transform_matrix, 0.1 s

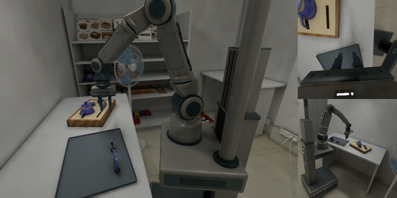R 455 -64 916, 1 0 -100, -97 -24 -1, 32. Base. Camera 164 628 1244, 9 -93 -36, -100 -9 -1
matrix: 0.239 -0.971 0.005 0.455 -0.971 -0.239 0.000 -0.064 0.001 -0.005 -1.000 0.916; gripper: 0.032
base: 0.000 0.000 0.000

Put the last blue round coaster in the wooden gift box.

matrix: 0.281 -0.960 -0.002 0.432 -0.960 -0.281 0.005 -0.017 -0.006 0.000 -1.000 0.917
